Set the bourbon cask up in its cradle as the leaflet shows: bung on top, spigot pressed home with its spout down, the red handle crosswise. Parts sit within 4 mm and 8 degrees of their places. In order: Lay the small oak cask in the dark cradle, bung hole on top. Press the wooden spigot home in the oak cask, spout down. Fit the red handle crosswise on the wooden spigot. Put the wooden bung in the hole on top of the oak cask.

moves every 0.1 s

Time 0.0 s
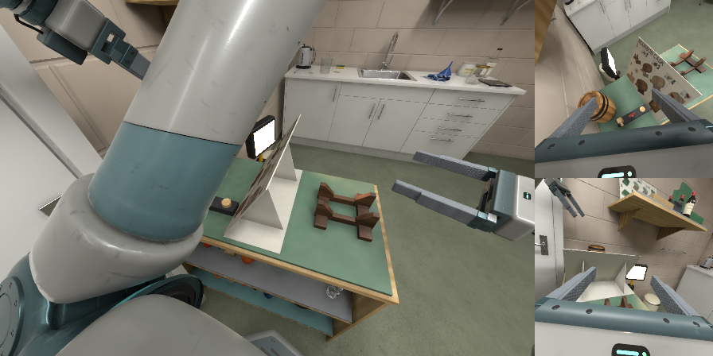C541 R578561328430507571571494570128e623627234 L450527350533573560578515439128e512476312

R499499499 L499500499
L498501503499502500500e499499500
L496504508496505501500e495495498
L493508514493509503500e489493503
L491512520491513504500e483491505
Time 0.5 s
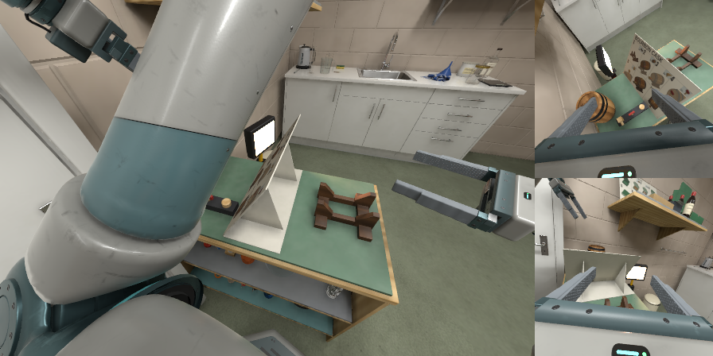C541 R578561328430507571571494570128e623627234 L449529354535577553572513432128e510475312

L489513523490515505500e478488506
L488514523490517505476e474487506
L487513521491517505500e473491512
L486513520491518505474e472494516
L486513519492518505500e473497519
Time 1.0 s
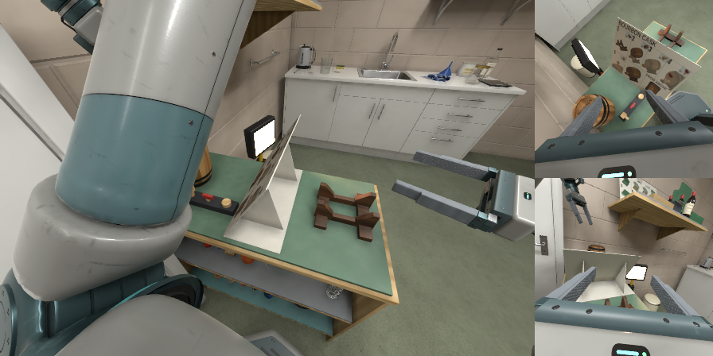C541 R578561328430507571571494570128e623627234 L445535363540586531553506415102e497469316

L485513519493519505500e472498519
L484514518494519504500e470497516
L483514518494519504500e470498516
L482514518495519505500
L482516519496519505500
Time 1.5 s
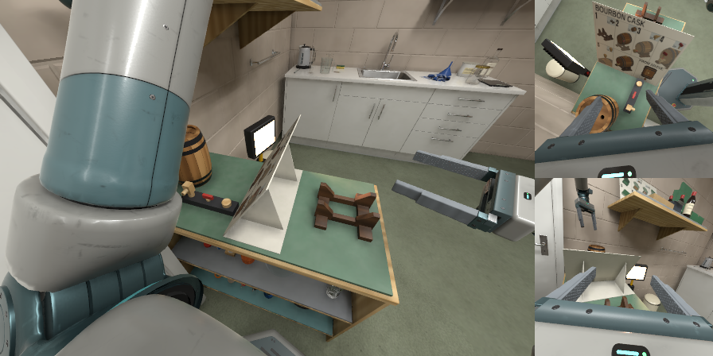C541 R578561328430507571571494570128e623627234 L437542373539592507522498402102e484468324

L482518520497519506500
L481520521498519506500
L479523523500519508500
L479526525501519508500
L478530529502518510500
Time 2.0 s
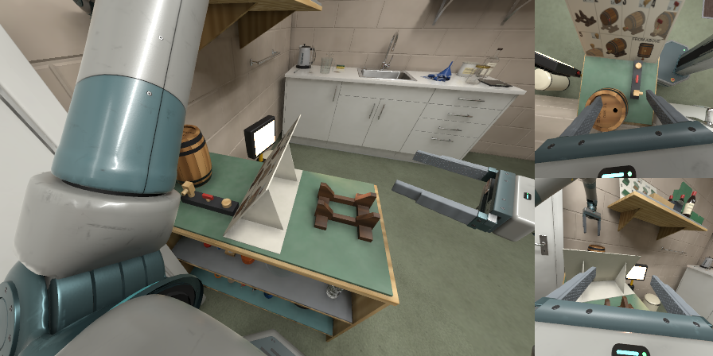C541 R578561328430507571571494570128e623627233 L428553384529596494491496400102e476475336

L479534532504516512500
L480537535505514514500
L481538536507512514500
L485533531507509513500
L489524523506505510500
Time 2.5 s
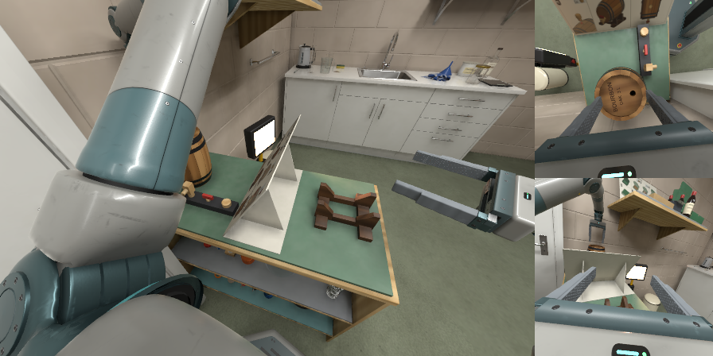C541 R578561328430507571571494570128e623627233 L419569399508600497472500404102e476486346

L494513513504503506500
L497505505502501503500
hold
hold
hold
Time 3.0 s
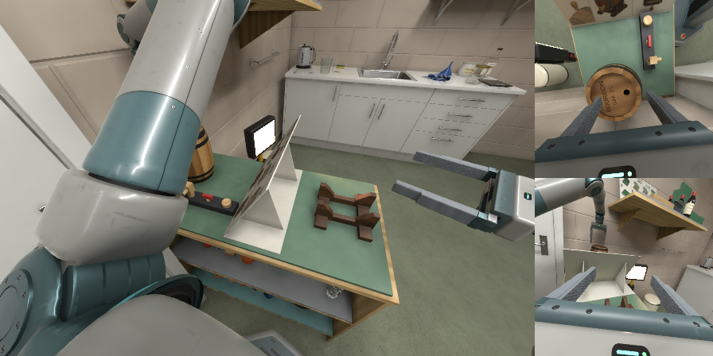C541 R577561328430507571571494570128e623627233 L418572402505600499470501404102e478489348

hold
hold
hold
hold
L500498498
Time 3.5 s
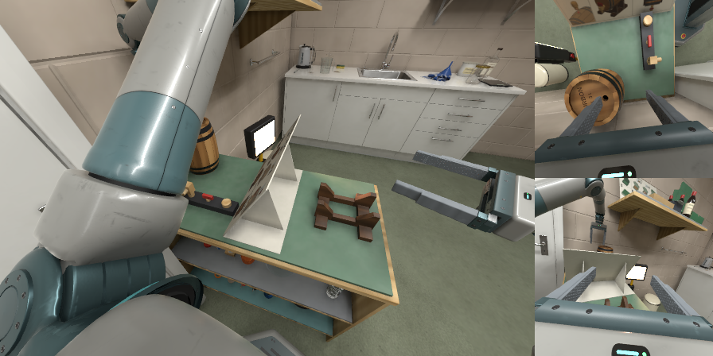C541 R578561328430507571571494570128e623627233 L418572402504600499471501404102e478489347

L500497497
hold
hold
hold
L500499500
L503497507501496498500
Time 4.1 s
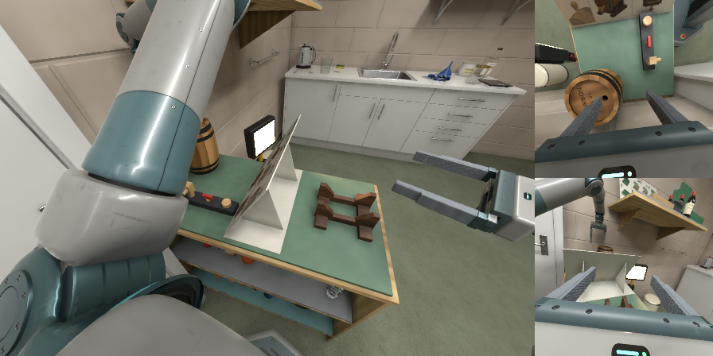C541 R577561328430507571571494570128e623627233 L418571401504600499471501404102e478488347

L506495516503492497500
L505496532507492497500
L502498544511495499500
L503499542511498499500
L506498531508499499500
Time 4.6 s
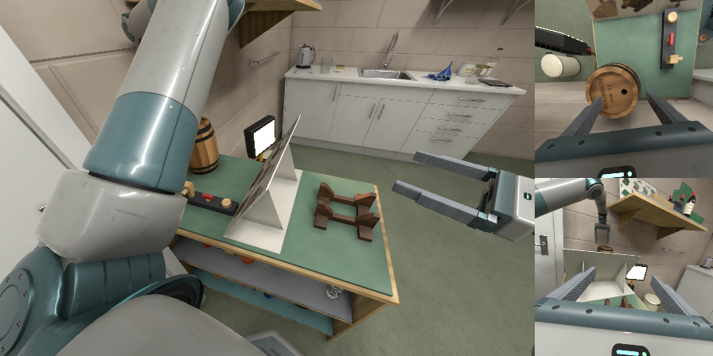C541 R578561328430507571571494570128e623627233 L420571415507599510479511403102e475491350

L506497516505500499500
hold
hold
hold
hold
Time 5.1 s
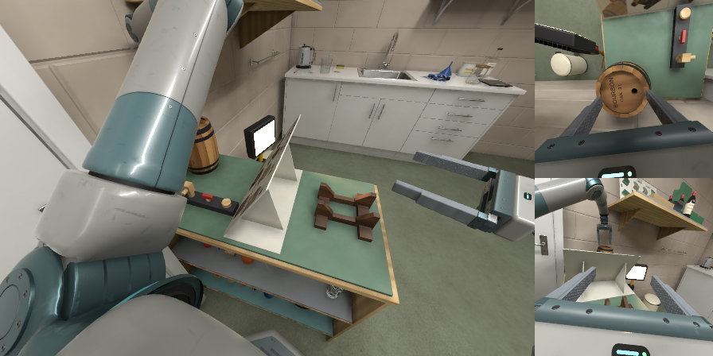C541 R577561328430507571571494570128e623627233 L421570420508599514479516403102e475491350

hold
hold
L501501500497500501470
L502503501494500503500
L503506504491500505500
L503507505490500506500
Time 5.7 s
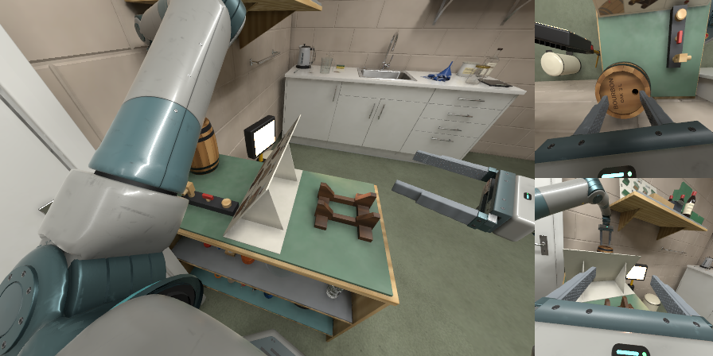C541 R578561328430507571571494570128e623627233 L422572421504600506479507403072e475495353

L503509503492500505500
L501510501495500503500
L501510499
L500510499
L500509499
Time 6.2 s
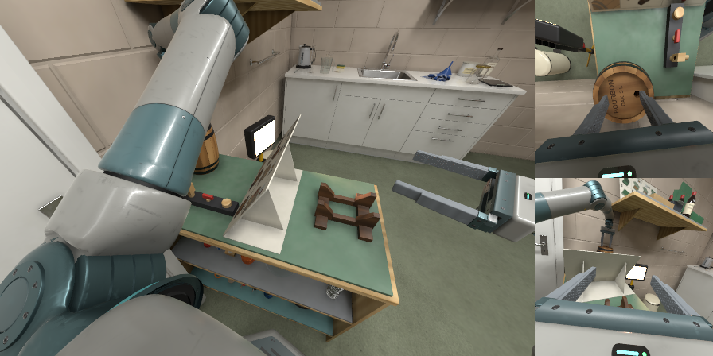C541 R577561328430507571571494570128e623627233 L423576422500600500479500402072e476501356

L500507499500500500540
L500504499500500500540
L500501498500500500540
L500500498500500500531
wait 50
L500492498
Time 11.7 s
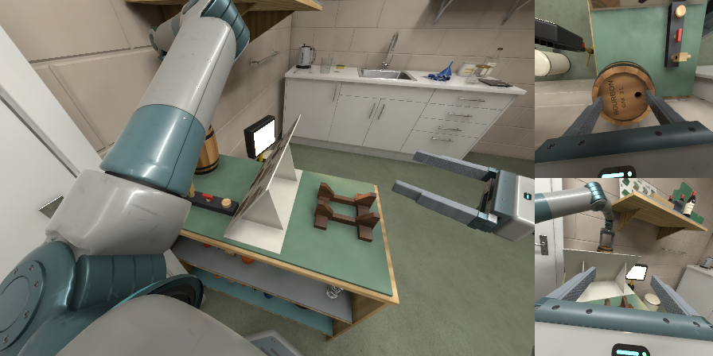C541 R577561328430507571571494570128e623627233 L422578422500600500479500402097e476502357

L501484496501499500500
L503477487503498500500
L506472475505497499500
L509470461507495499500
L510470452508492499500
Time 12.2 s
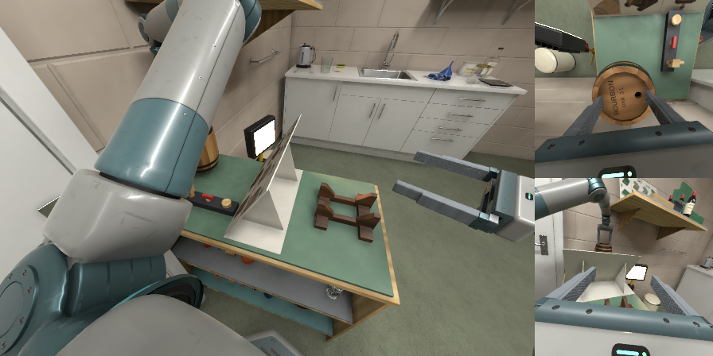C541 R578561328430507571571494570128e623627233 L425571413501600507484507402097e482494349

L507468449508490499500
L503466449508489499500
L498463451507487499500
L493460453506486500500
L489456457505484500500
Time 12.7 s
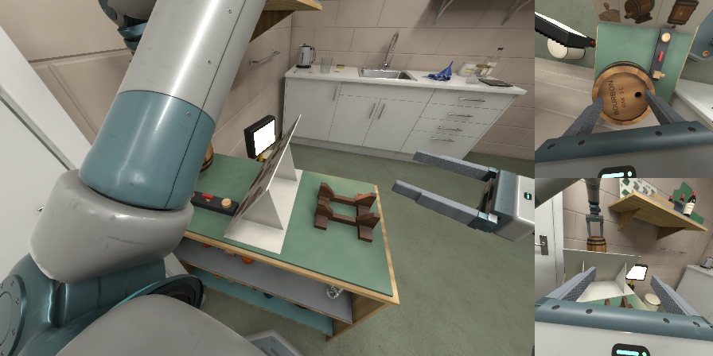C541 R577561328430507571571494570128e623627233 L424557391499598519503519402097e494480332

L486454460506483501500
L484454465507482501500
L485457471508482502500
L490463477510483502500
L496470482512486504500
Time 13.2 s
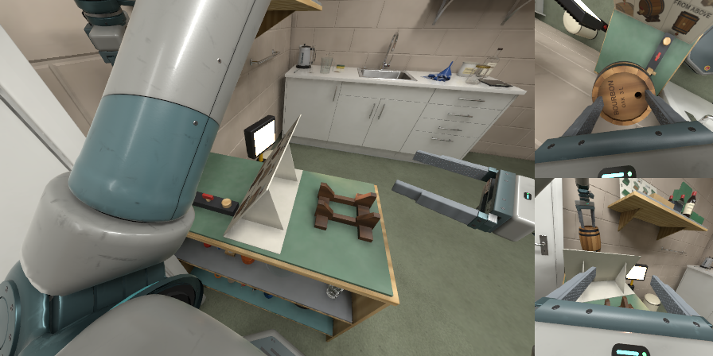C541 R578561328430507571571494570128e623627233 L419540378491596528530529409097e499474321

L501479488511490504500
L503486492508495503500
L502492495505498501500
hold
hold
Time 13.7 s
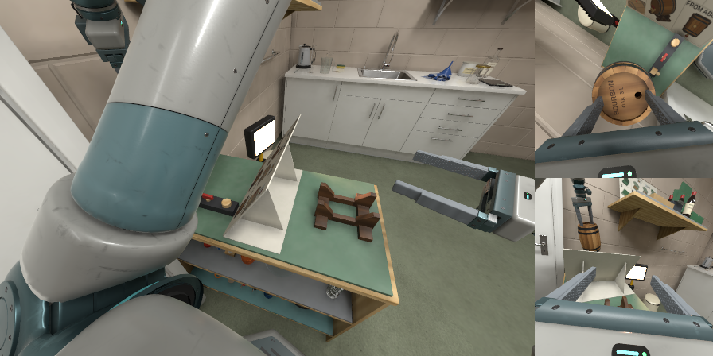C541 R578561328430507571571494570128e623627233 L419537375486593535535538414097e505473315

L500494499
hold
hold
L500495498
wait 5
R500498498 L500494498
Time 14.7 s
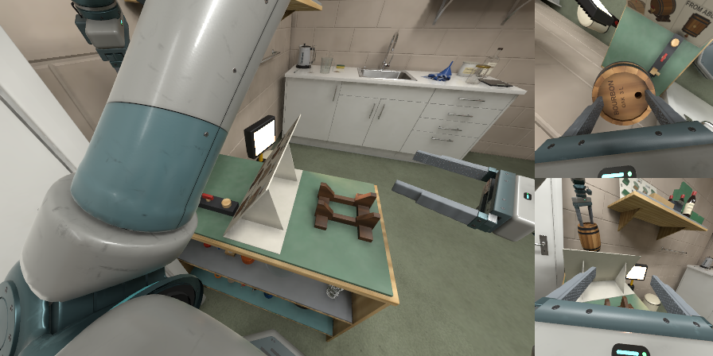C541 R578561328430507571571494570128e623627233 L419537376486593535535537414097e505473316

R500495498e500496501 L500490498e505500500
R500489498e500490501 L500485498e505494500
R500483498e499483500 L500478498e505486500
R500477498e499478501 L500473498e504479498
R500471498e501474502 L500467498e504476497
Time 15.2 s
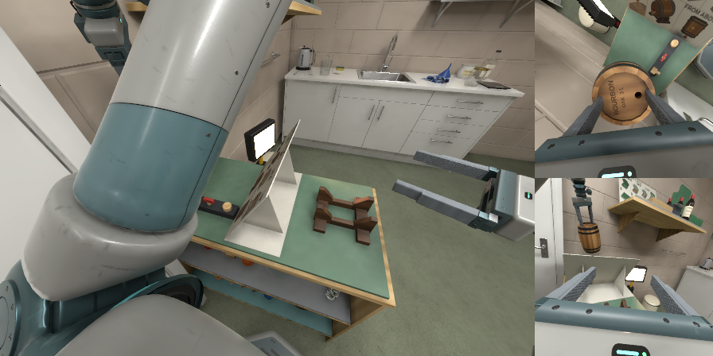C541 R577560328430507571571494570128e623628233 L419537375486593535535537414097e505475316

R500469498e502472503 L500466498e504476496
R500471498e501473502 L500467498502500501500e504476497
R500473498e500474502 L500468498e504476497
R500473498e500475501 L500469498e504476497
R500475498e499476501 L500471498e504477497
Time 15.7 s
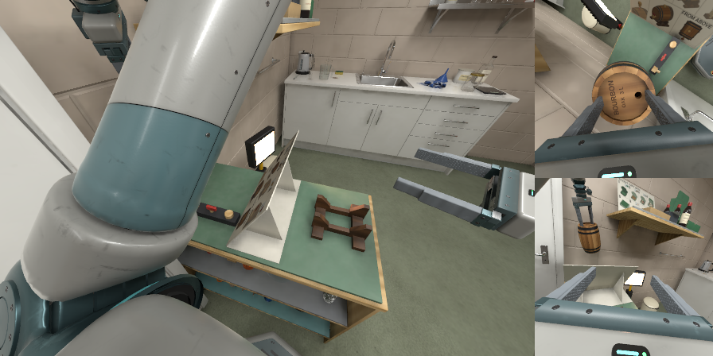C541 R577559328430507571571494570128e624626234 L419535375486593534535537414097e505475316

R500475498e500476501 L500471498e504477497
R500476498e499477500 L500472498e504478498
R500475498e500476501 L500470498e504477498
R500476498e499477500 L500472498e504477498
R500475498e499476500 L500471498e504477498
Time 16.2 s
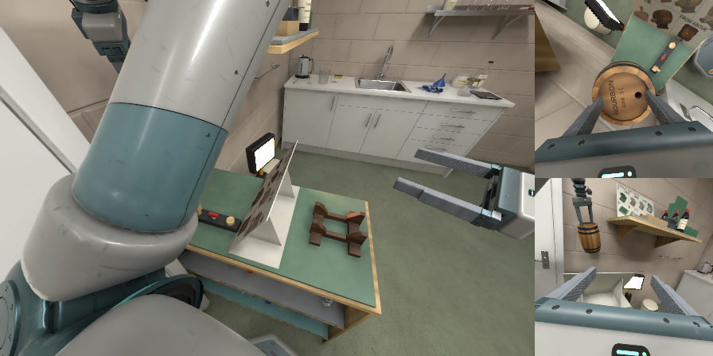C541 R577559328430507571571494570128e624626234 L419535375486593534535537414097e505475316

R500475498e499476500 L500472498e504476498
R500474498e499475501 L500470498e504476498
R500474498e499475501 L500470498e504476498
R501474498e500475501 L500469498e504476498
R501475498e499476500 L500471498e504476498
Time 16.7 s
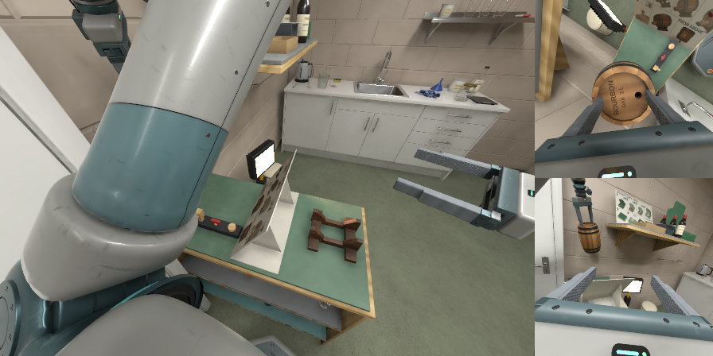C541 R577559328430507571571494570128e624627234 L419535375486593534535537414097e505475316

R500476498e499476500 L500472498e504476498
R500479498e497478499 L501474498e505477498
R500483498e497483498 L501479497e505481499
R500490498 L500486497e504489499
Le504496498
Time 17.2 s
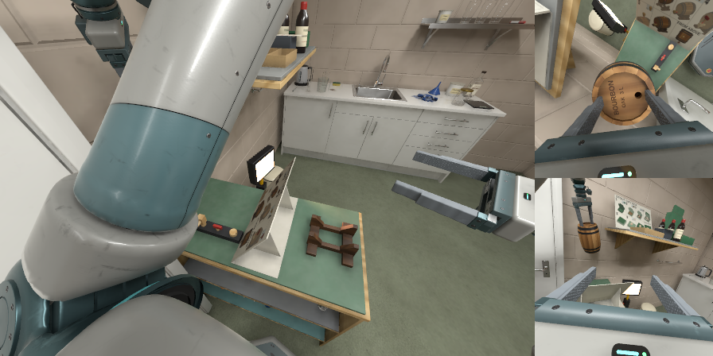C541 R577561328430507571571494570128e623627233 L419537375486593535535537414097e505474316

R500498498
hold
hold
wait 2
B500498500
L501494498 B500492500
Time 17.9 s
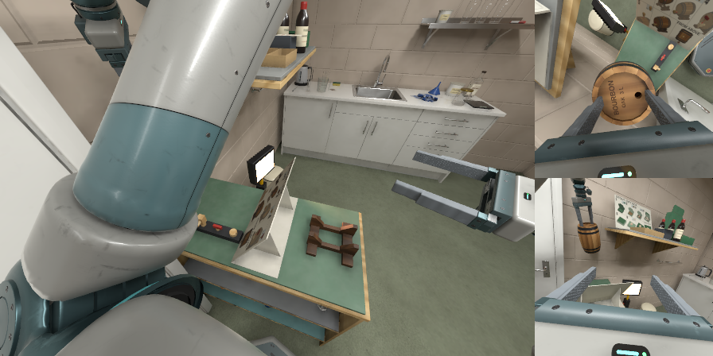C541 R577561328430507571571494570128e623627233 L419537375486593534535537414097e505474316

B499481499
B498470498
B497460498
B497451498
B497443498
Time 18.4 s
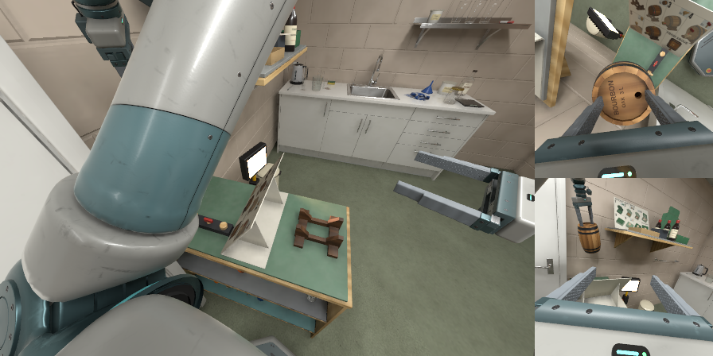C541 R578561328430507571571494570128e624627232 L420537375486593535535537414097e507474315

B496438497
B496436497
B496435497
B496435497
B496438497
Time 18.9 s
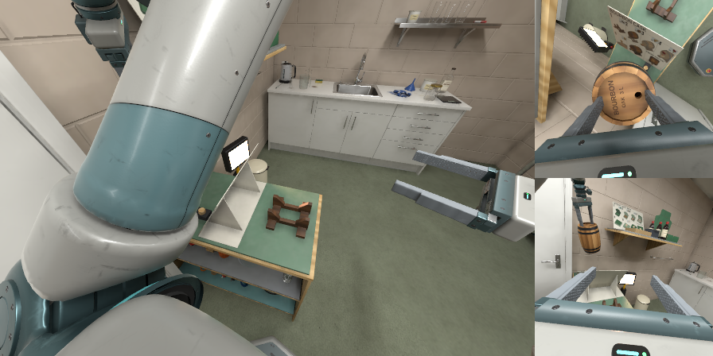C541 R577561328430507571571494570128e623627233 L419537375486593534535537414097e505474316

B497443498
B497449498
B498457498
B498467498
B499478499
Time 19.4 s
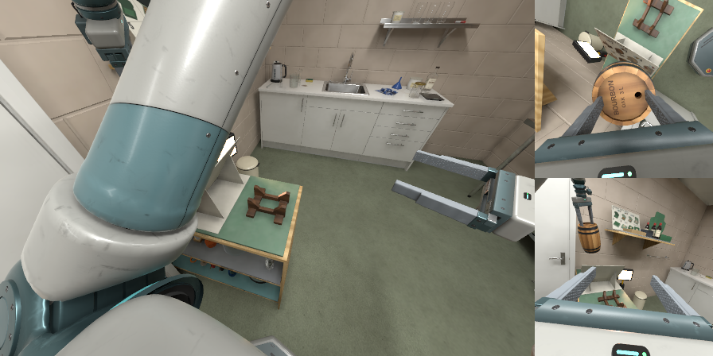C541 R577561328430507571571494570128e622627234 L419537376486593535535537414097e504474317

L495497501 B499489499
hold
hold
hold
hold
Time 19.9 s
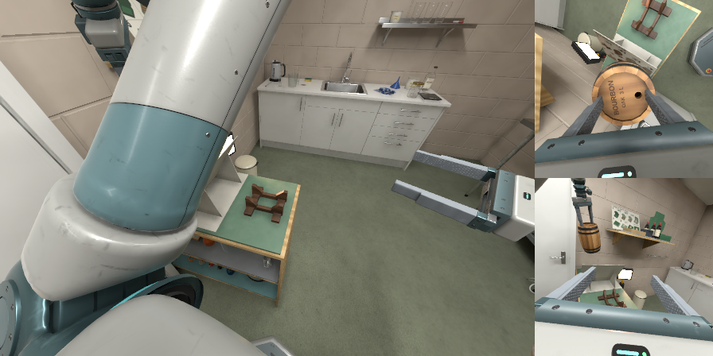C541 R578561328430507571571494570128e624627233 L419537375486593534535537414097e506474316

hold
hold
hold
hold
L499499498500500500500
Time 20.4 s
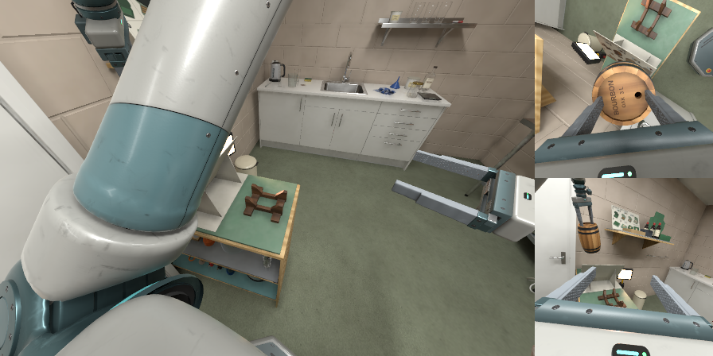C541 R577561328430507571571494570128e623627233 L419537375486593534535537414097e505474316

hold
Le506511510
Le511522519
Le513531528
Le512535532
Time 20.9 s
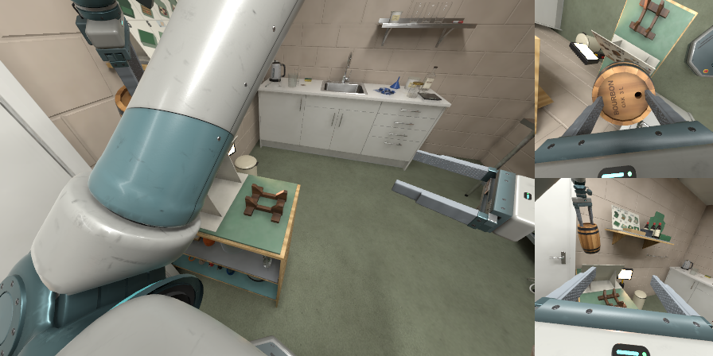C541 R577561328430507571571494570128e623627233 L419538375487594533535535413097e507480323

Le510537533
L499496498e507539533
Le504541533
Le501542533
Le498542533
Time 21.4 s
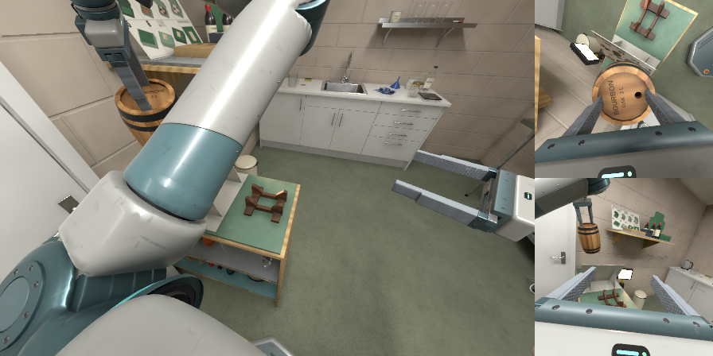C541 R577561328430507571571494570128e623626233 L419538375488593533535536413097e508496338

Le495543533
Le493539529
Le495528519
hold
hold
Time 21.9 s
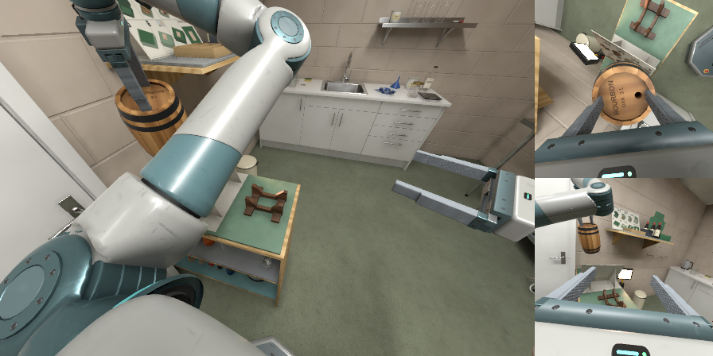C541 R577561328430507571571494570128e623627232 L419538375487594533535535413097e504510349

hold
hold
hold
hold
hold
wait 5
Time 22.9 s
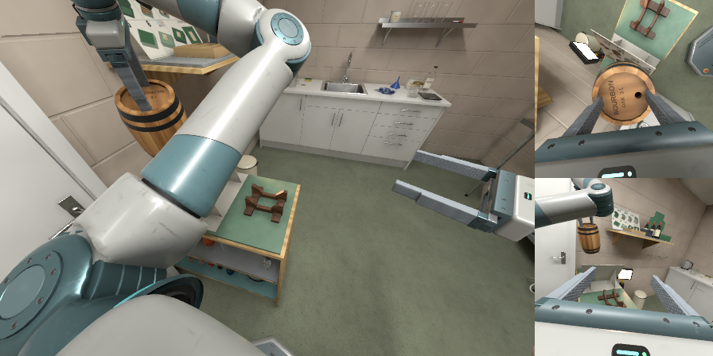C541 R577561328430507571571494570128e623627233 L419538375487594533535535413097e504510349

hold
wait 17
R499500500499500499500 L503488487504497502500e514489485
R498502503 L505482475507493503500e526476469
R496504506497500498500 L509473459509489505500e536473458
R496506507497499497500 L511467449511486506500e537483459
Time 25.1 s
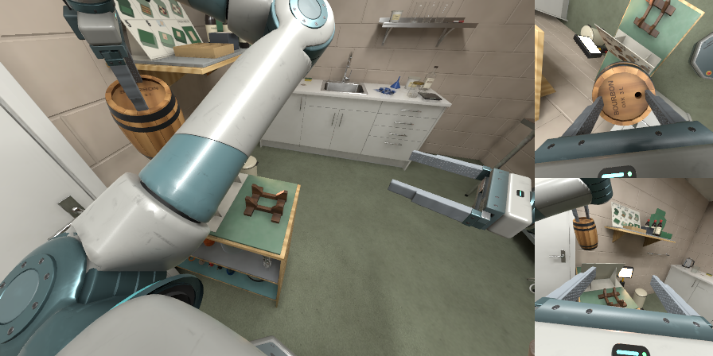C541 R576562330430510571571495570128e623626234 L421533366480591536542542419097e511504340

R493508510495499496500 L512464445512484507500e534500470
R492509514494499496500 L511465448513483508500e532510477
R490510518494499496500 L511468454513483509500e532516480
R489511519494499495500 L511470460513484510500e528523487
R489512518494499495500 L512472464514485511500e523532497
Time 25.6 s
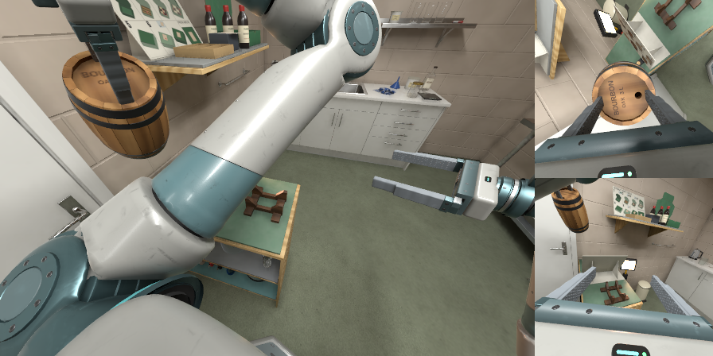C541 R572567338430521568569496572128e624622241 L426520345459580543554560441097e524506330

R489512517494500495500 L512473469513485512500e516540508
R489512517493500495500 L512475475513486514500e508548518
R489512518493499495500 L512478482512486515500e507553519
R489512518494499495500 L512482489512487516500e509557515
R489512518494499495500 L513484496512488517500
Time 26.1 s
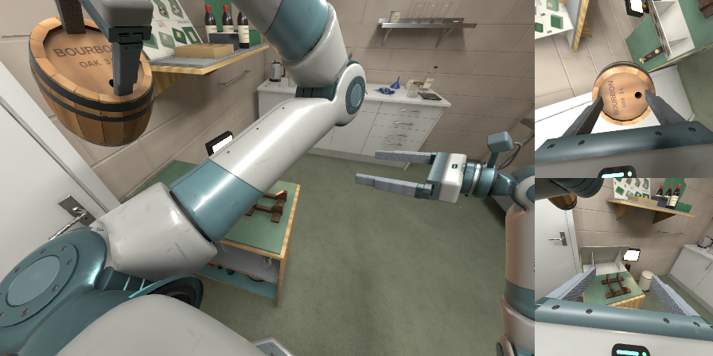C541 R567573347431533564568499574128e623616249 L432512336435563543552578465097e529524336

R490512517494500495500 L514487502512489519500
R490511516495500495500 L515489508512490520500
R490513516495499495500 L516495515512491520500
R489513517495499495500 L518500523511492521500
R489512517494499495500 L520508533510495521500e483602508
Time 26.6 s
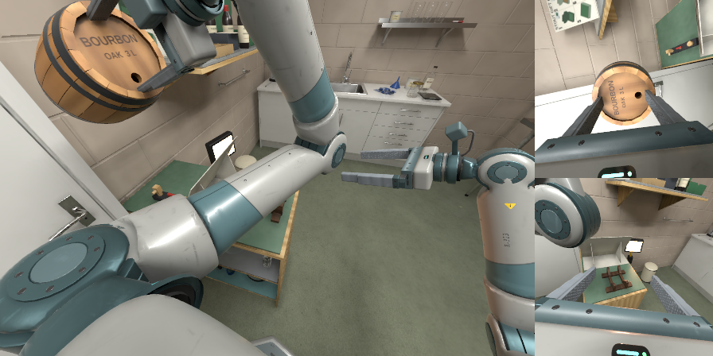C541 R562579356433544560567500575128e621611257 L440510343415536539532593485097e530555339

R489512517495500494500 L523514540510497522500e474607503
R489513516495500494500 L525520544510501520500e469604497
R489513516495500495500 L526524544509503519500
R489512515495500495500 L527527543507506516500
R490512516495500495500 L527530541507507514500
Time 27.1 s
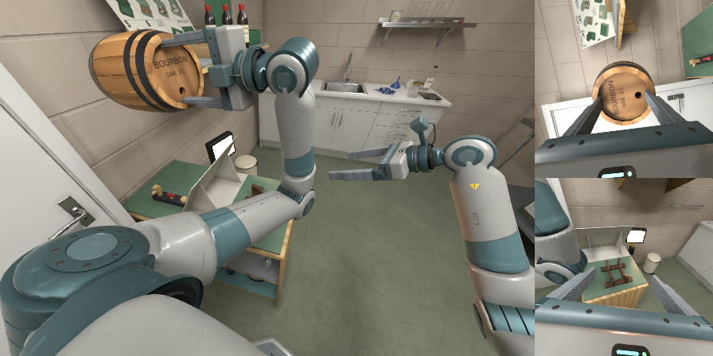C541 R557586364437554555566501575128e618606265 L452523364411510545509600496097e519597337

R490513515495500495500 L528533539506509512500
R490513515495500495500 L528535538506510511500e462565478
R490512515496500495500 L529538536505512510500
R490513515496500495500 L530539534505513509500
R489513515496500495500 L530541530505514508500
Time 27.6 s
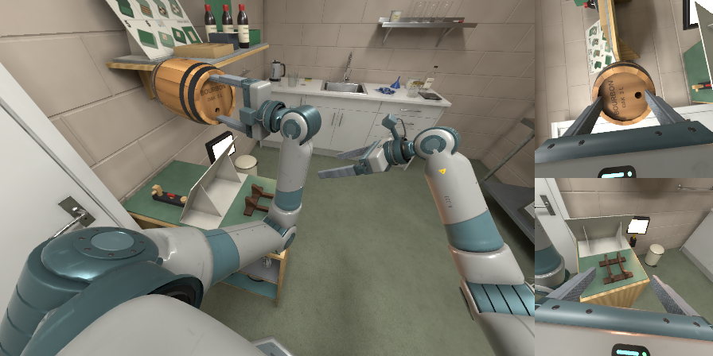C541 R553593371441563550566502575128e614602272 L466542382421499562499600501097e507623325

R490513515496500495500 L530543528505516506500
R490513515496500495500 L530545525505517505500
R490513515496500494500 L529547522504518504500e457542469
R490513515496500494500 L528548518503518504500e454539469
R490513514496500495500 L527549515503519503500e451537468
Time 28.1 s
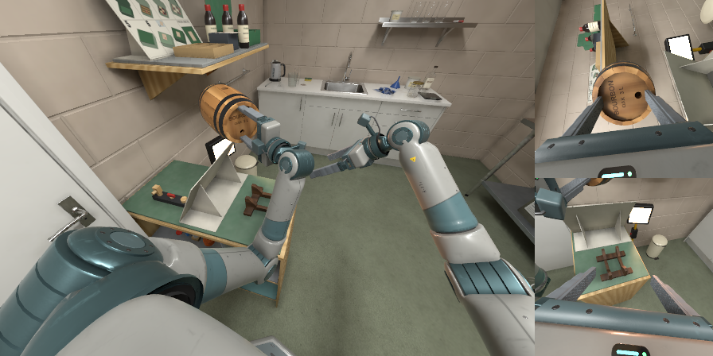C541 R548599380446571545566502575128e608597279 L480567394444497583499600503097e493642310

R490513514496500495500 L525549510503519502500e448534466
R490513514497500495500 L523549506503520502500e444531466
R490512514497500495500 L519549502503519502500
R490513514497501495500 L516549499503519502500
R490513514497501495500 L513549494503519501500
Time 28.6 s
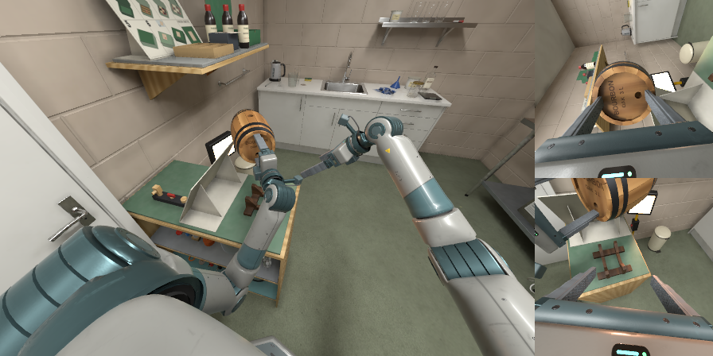C541 R543606387452578541566501575128e601592286 L491593397476501597501600499097e470655294

R490514514497501495500 L511549490503519501500
R490513514497501495500 L507549484504519501500
R491513513497501495500 L504548479505518501500
R492511511498501495500 L500548474505517501500
R493509509498500496500 L497546470505517501500
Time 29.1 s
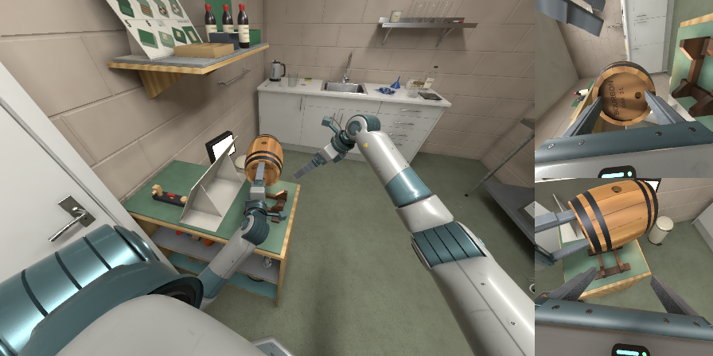C541 R539613394458583537567500575128e593586292 L495620389509503600501600497097e435658276

R495507507498500497500 L494543466505515501500
R496505505499500498500 L493538465506514500500e452486449
R498503503 L494528471506510500500
R499502501500501499500 L496518479505507500500
L498506489
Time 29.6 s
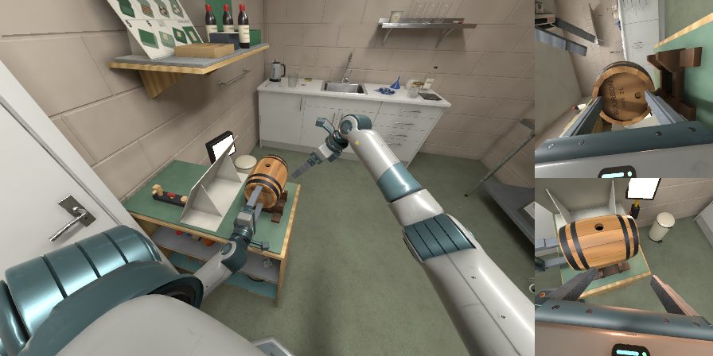C541 R538615397461585536567500574128e588584295 L493637377529503596500600497097e411651259

hold
hold
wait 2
R500498497
hold
hold
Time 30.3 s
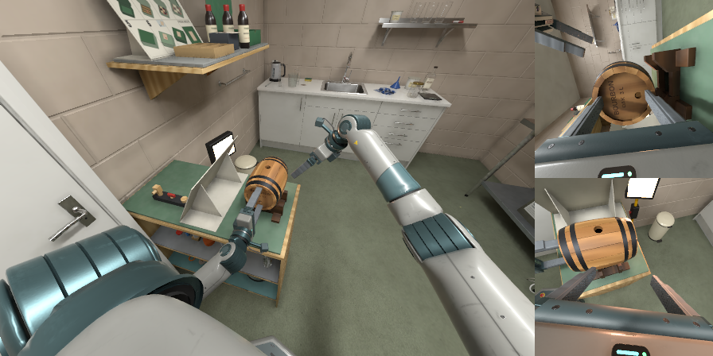C541 R538615397461585536567500574128e588584295 L493638377528504596499600496097e409651258

hold
hold
R501497496
R501496495
hold
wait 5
